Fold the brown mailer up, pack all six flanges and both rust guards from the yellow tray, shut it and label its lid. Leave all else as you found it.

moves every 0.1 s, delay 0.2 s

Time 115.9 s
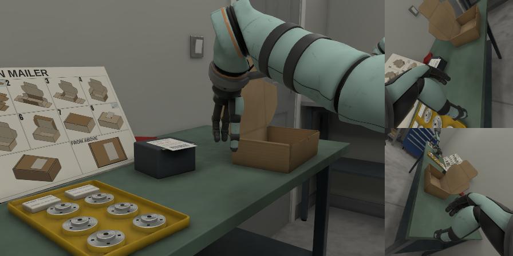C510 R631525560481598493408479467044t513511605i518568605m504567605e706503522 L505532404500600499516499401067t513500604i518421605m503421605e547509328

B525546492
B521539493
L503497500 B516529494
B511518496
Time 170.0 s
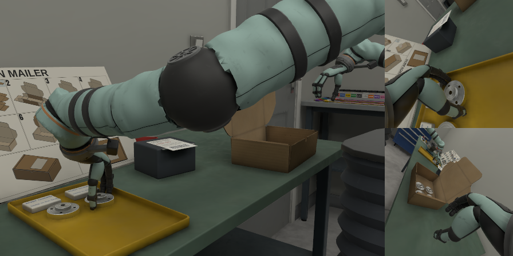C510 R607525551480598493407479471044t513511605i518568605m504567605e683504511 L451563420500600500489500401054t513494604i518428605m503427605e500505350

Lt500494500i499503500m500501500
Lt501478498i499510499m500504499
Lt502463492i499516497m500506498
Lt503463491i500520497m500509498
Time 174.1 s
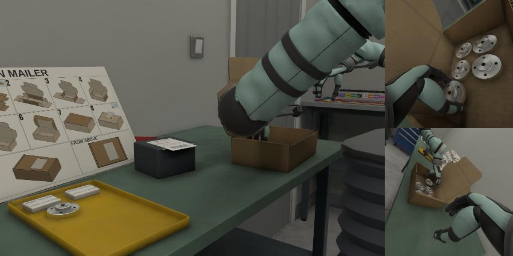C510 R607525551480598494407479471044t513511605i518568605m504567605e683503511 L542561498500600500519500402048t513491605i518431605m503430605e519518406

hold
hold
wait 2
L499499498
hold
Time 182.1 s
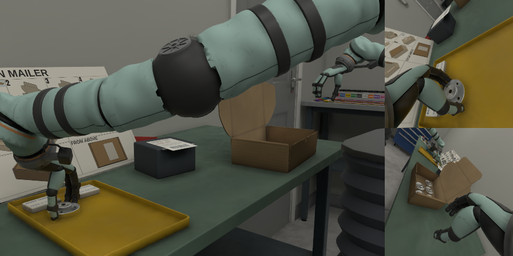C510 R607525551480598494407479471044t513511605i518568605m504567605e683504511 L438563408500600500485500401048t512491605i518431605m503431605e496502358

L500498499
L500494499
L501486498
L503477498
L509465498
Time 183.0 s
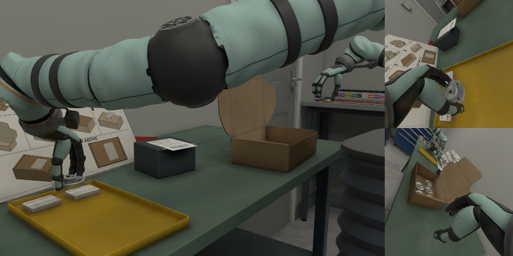C510 R607525551480598494407479471044t513511605i518568605m504567605e683504511 L442548407499600500485499401048t512491605i518431605m502431605e497498347

L556487515500497499500t504464490m502513497
L558489518501497499500
L556490521501497499500
L552493527501497499500
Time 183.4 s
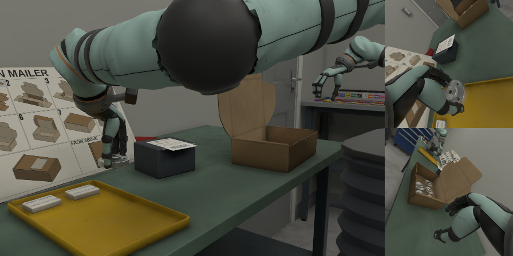C510 R607525551480598493407479471044t513511605i518568605m504567605e683504511 L464541413499600499490499401048t512491605i518431605m503431605e501493333

L548496534501497499500
L546497539501496499500
L545498540500496499500
L545498541500497499500
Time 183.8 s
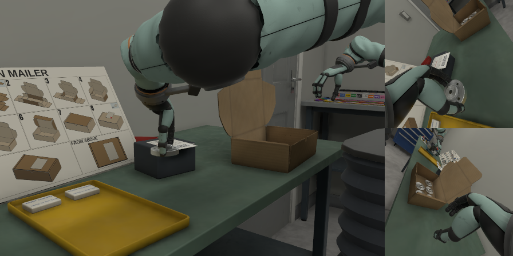C510 R607525551480598494407479471044t513511605i518568605m504567605e683504511 L488539429499600499496499400048t513491605i518431605m504431605e500493335

L544498542501497500500
L544497542501497500500e499526545
L544496541501497500500
L544497542501496500500
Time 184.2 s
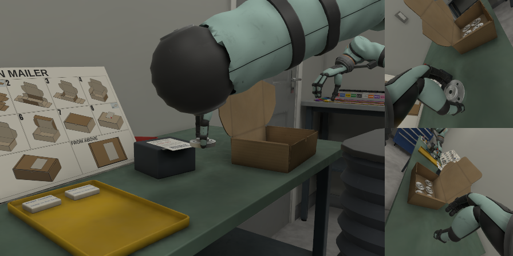C510 R607525551480598494407479471044t513511605i518568605m504567605e683503511 L507539448500600499501499400048t513491605i518431605m504431605e498503352

L544499543501496500500
L544499541501496500500
L546500539501496500500
L547500537501495500500e524516553
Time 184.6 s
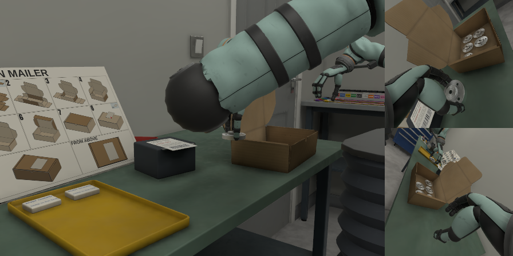C510 R607526551480598493407479471044t513511605i518568605m504567605e683503511 L526539467500600499507499400048t513491605i518431605m504431605e501511376

L547501534500494499500
L544505531500494499500
L539510528501495500500
L528522520501496500500
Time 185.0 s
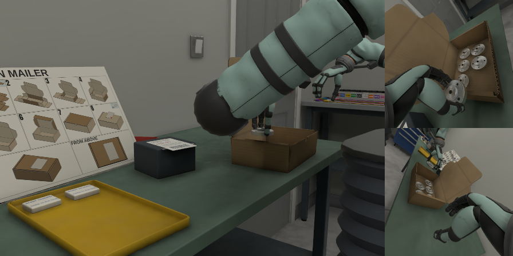C510 R607526552480598493407479471044t513511605i518568605m504567605e683504511 L544541481500600499514499401048t513491605i518431605m504431605e509515394

L515532510
L506536503
L501535499
L498527497
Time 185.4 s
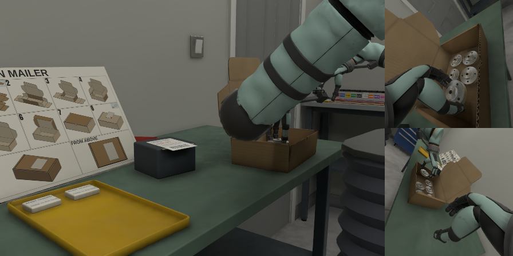C510 R607526552480598493407479471044t513511605i518568605m504567605e683504511 L555552490500600499519499402048t513491605i518431605m504431605e520520404

L498518497
L499509498
L499503499
hold
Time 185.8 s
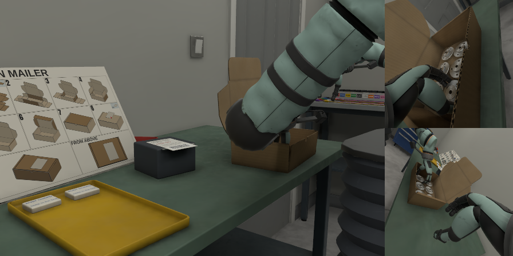C510 R607525551480598493407479471044t513511605i518568605m504567605e683504511 L554563490500600500519500402048t513491605i518431605m504431605e522524402

hold
L499500498t502472494i498518497m500510497
Lt501490499i499506499m500504499
Lt500501500i500499500m500499500
Lt500501500
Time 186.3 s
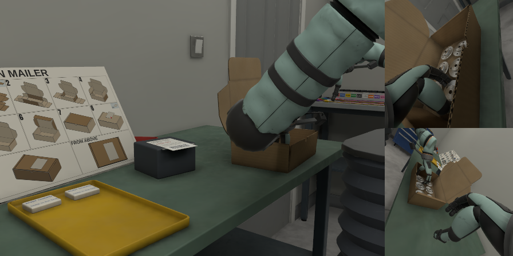C510 R607525551480598493407479471044t513511605i518568605m504567605e683504511 L554563490500600500519500402048t513492605i518431605m504430605e522524401

Lt500502500i500499500m500498500
Lt500502500i500498500m500498500
Lt500506499i500495500m500494500
Lt500509500i500488500m500488500
L500499499t499506500i499491500m500486500
Lt499502500i499496500m500488500
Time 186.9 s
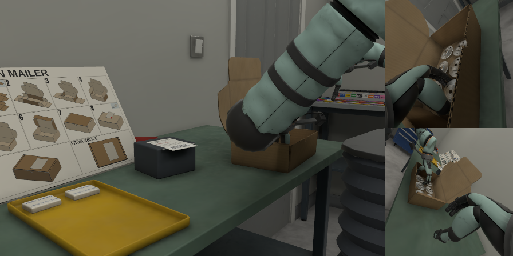C510 R607525551480598493407479471044t513511605i518568605m504567605e683504511 L554563490500600500519500402062t513499604i518423606m504425605e522524401

Li499502500m500492500
L500495499t500499500i500503500
L500490499m500498500
L501477499m500505500
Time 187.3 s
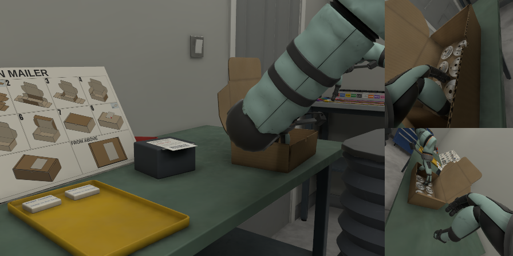C510 R607526551480598493407479471044t513511605i518568605m504567605e683504511 L554563490500600500519500402072t513501604i517420606m504413605e522524401

L500463498500499500500m500508500e494489509
L495456494500498500500
L487457488500497500500m500504500
L471469476500493500500
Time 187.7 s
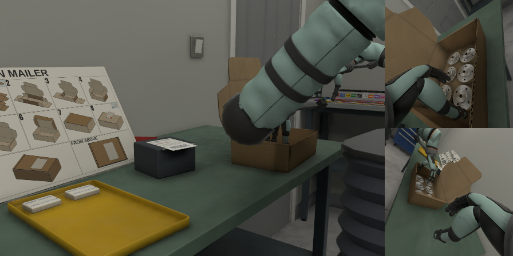C510 R607525551480598493407479471044t513511605i518568605m504567605e683504511 L554552489500600500520500402068t513501604i518421605m504418605e521521403

L457483465500490500500
L450489460499488500500
L448492460499488500500
L447495461499488501500
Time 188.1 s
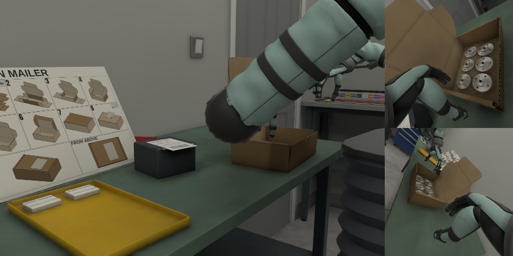C510 R607526552480598493407479471044t513511605i518568605m504567605e683504511 L540540478501600501531500405067t513501604i518421605m504421605e513519395

L446498462499488501500
L445499464499489500500
L444500465500490500500
L443500465500490501500
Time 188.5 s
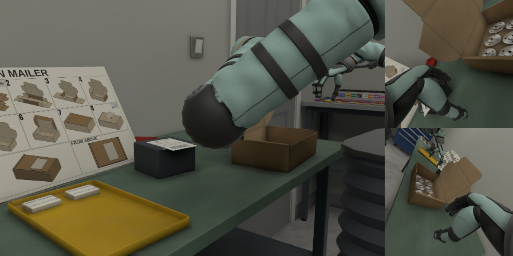C510 R607525551480598493407479471044t513511605i518568605m504567605e683504511 L517539462500600500547500412067t513501604i518421605m504421605e505516376

L443500465500489501500
L445499465500489500500
L446498466499489500500
L445499467499490501500
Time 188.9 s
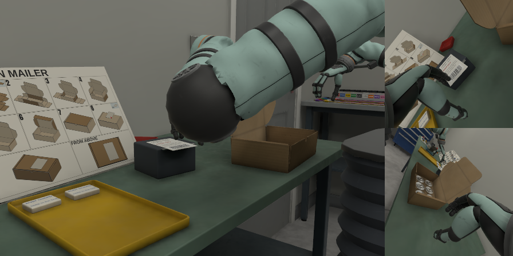C510 R607525551480598493407479471044t513511605i518568605m504567605e683504511 L492539447501600501561500420067t513501604i518421605m504421605e501510357

L444501470500491501500
L444506477500493501500
L443512486500495501500
L443516495
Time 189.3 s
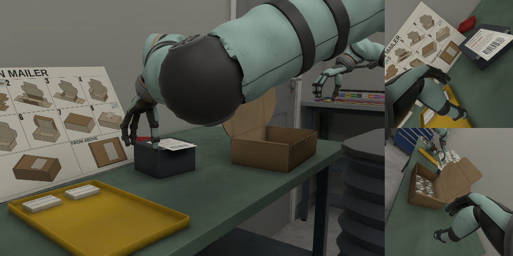C510 R607525551480598493407479471044t513511605i518568605m504567605e683504511 L467540433501600500571500430067t513501604i518421605m504421605e500503345

L445518500
L460514502
L477508502
L491502501
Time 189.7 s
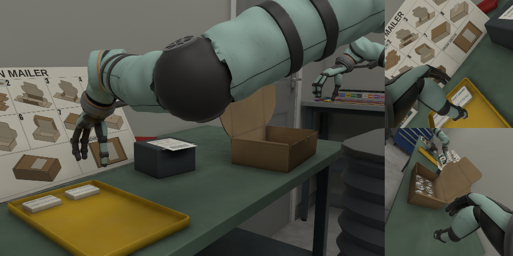C510 R607525551480598494407479471044t513511605i518568605m504567605e683504511 L443547431501600500573499432067t513501604i518421605m504421605e498502350

L499499500
hold
hold
L502508498t500496500i500502500m500503500
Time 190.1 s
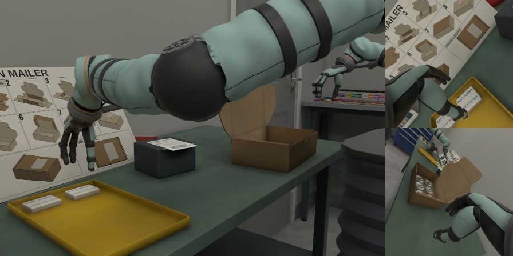C510 R607525551480598494407479471044t513511605i518568605m504567605e683503511 L439549431500600500573500432067t513501604i518421605m504421605e497503354

L502516495t500494500i500504500m500505500
L502521494t500494500i500504500m500505500
L502522494t500495500i500504500m500505500
L502519496t500496500i500502500m500501500
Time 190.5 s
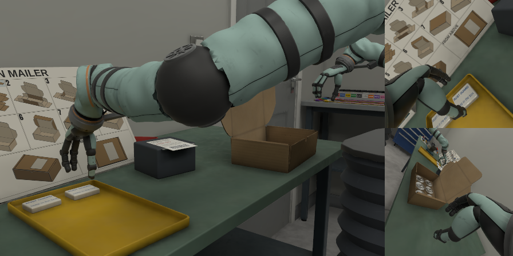C510 R607525551480598493407479471044t513511605i518568605m504567605e683504511 L440555430500600500573500432059t513496604i518424605m504425605e499506354

L501514499t500487500i500508500m500504500
L501510500t500497500i500501500m500501500
L501507499t500502500i500501500
Li500498500
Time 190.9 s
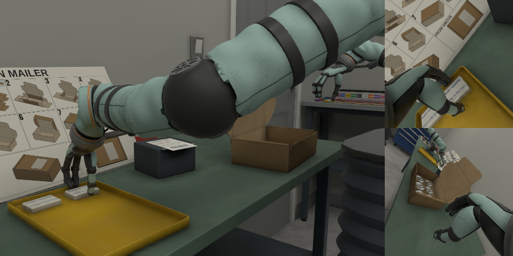C510 R607525551480598494407479471044t513511605i518568605m504567605e683503511 L440561429500600500573500432047t513489605i518430606m504429605e500508354

Lm500497501
Lm500497501
L500501500m500497501
Lt500497500i500502500m500501500
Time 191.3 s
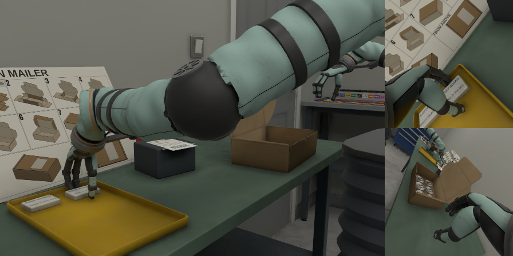C510 R607525551480598493407479471044t513511605i518568605m504567605e683504511 L440563429499600500573501432051t513493604i518428606m504429605e501509354

Lt500492500i500507500m500508500
Lt500488500i500511500m500512500
Lt500488500i500511500m500512500
Lt500489500i500512500m500512500
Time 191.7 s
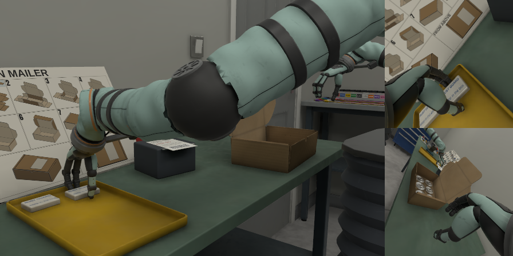C510 R607525551480598493407479471044t513511605i518568605m504567605e683504511 L440563429499600500573501432044t513489605i518432606m504432605e501509355

Lt500494499i500503499m500501499
Lt501485497i500508498m500503498
Lt502476493i499511496m500504497
Lt502478494i499512497m500506498
Lt502477494i499516496m500509498
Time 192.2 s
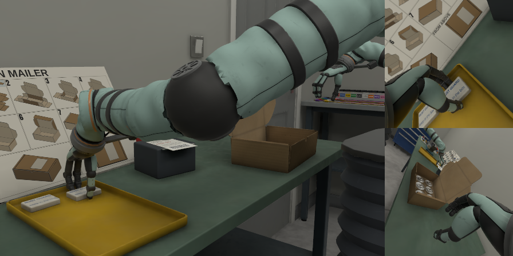C510 R607525551480598494407479471044t513511605i518568605m504567605e683504511 L440563429500600500573500432036t513486605i518437606m504437606e501509355

hold
Lm500510498
hold
hold
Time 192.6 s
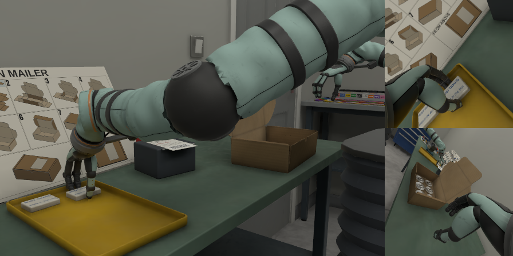C510 R607525551480598493407479471044t513511605i518568605m504567605e683504511 L440563429500600500573500432034t513484604i517437605m503437605e501509355

hold
L500499498
hold
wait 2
L501497499
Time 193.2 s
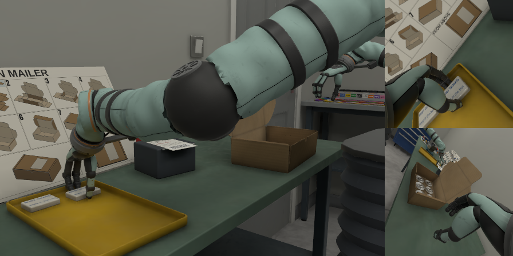C510 R607525551480598493407479471044t513511605i518568605m504567605e683504511 L440563429500600500573500432034t513484604i517437605m503437605e501509355

L501493499
L502486498t500478494
L503478498
L508468497
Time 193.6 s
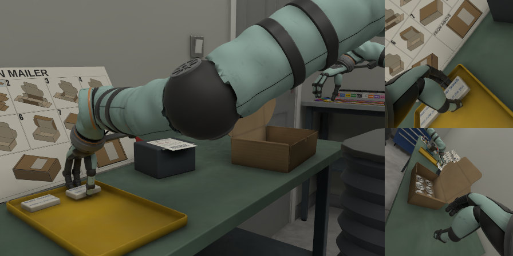C510 R607525551480598493407479471044t513511605i518568605m504567605e683504511 L440561429500600500573500432034t513484604i517437605m503437606e500508354

L515462496
L528466499
L541474503
L552482507
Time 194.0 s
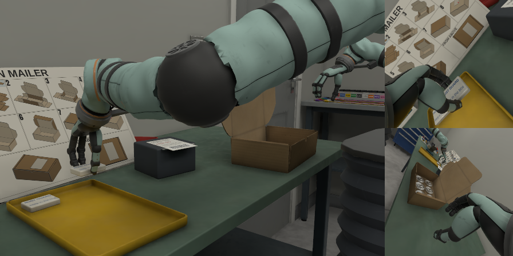C510 R607525551480598493407479471044t513511605i518568605m504567605e683503511 L445548428499600500573501432034t512484604i517438605m503438606e499504349

L558487510
L559491511
L558493511
L556495518
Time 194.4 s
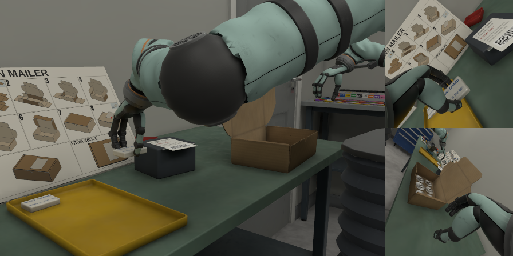C510 R607525551480598493407479471044t513511605i518568605m504567605e683504511 L471541432499600500574501432034t512485604i517438605m503438606e501503343

L553497525
L550498530500499499500
L548497531
L548497532
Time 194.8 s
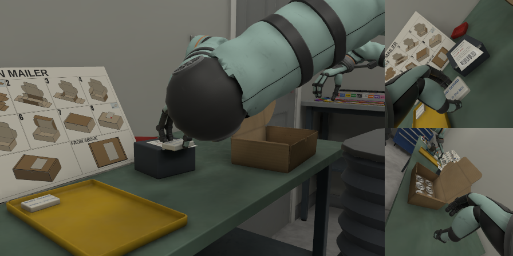C510 R607525551480598494407479471044t513511605i518568605m504567605e683504511 L491540441499600500574501433034t512485604i517438605m503438606e501508350

L549498533
L548499534
L547499535
L545498537
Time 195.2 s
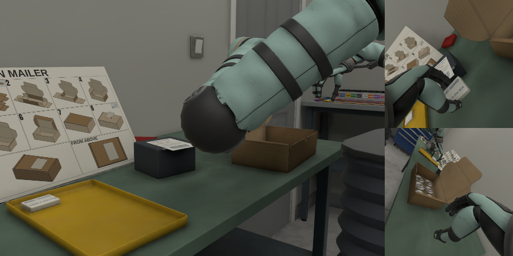C510 R607525551480598493407479471044t513511605i518568605m504567605e683503511 L512539456500600500574500433034t512485604i517438605m503438606e505517370

L543497540
L538497544
L533498547e523491550
L531500548e522485547
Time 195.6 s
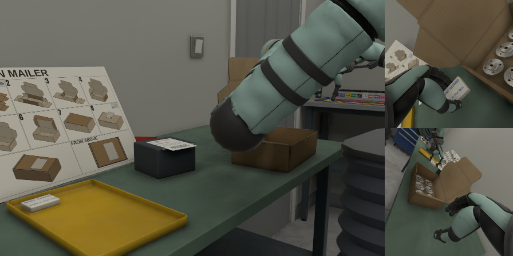C510 R607526551480598494407479471044t513511605i518568605m504567605e683503511 L531539474500600499574500433034t512485604i517438605m503438606e515522393

L530502548501500499500e524482544
L529502549e525477543
L529502549e526472542
L528503548t503477494i500515497m501509497e524463541
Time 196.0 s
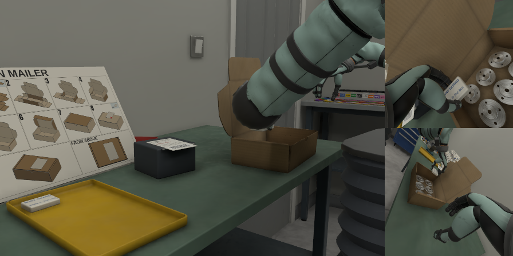C510 R607525552480598494407479471044t513511605i518568605m504567605e683503511 L545540496500600499575499433034t512485604i517438605m503437606e526517415

L527505545e525456540
L521513536e527462531
L513522525e528475521
L506526514e523486512
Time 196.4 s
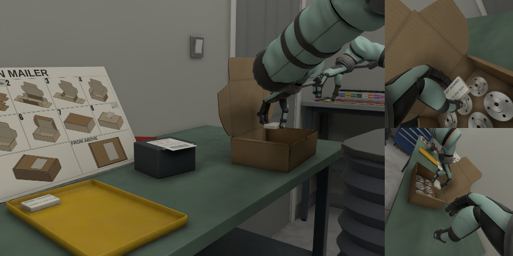C510 R607526552480598493407479471044t513511605i518568605m504567605e683504511 L558544517500600498574499433034t513485604i517438605m504438605e538501433

L500527505e516494507
L497522501e511498503
L498515499e509499503
L499508498e506498503
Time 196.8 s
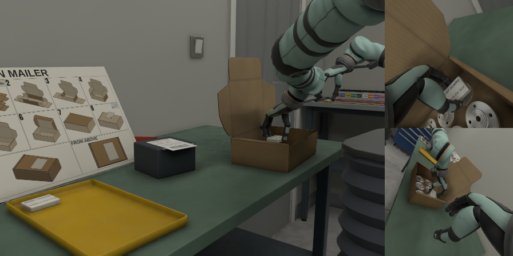C510 R607526551480598493407479471044t513511605i518568605m504567605e683504511 L560557523500600499574500433034t513485604i518438605m504438605e550494440

L500503498e505498502
Le504499501
hold
hold
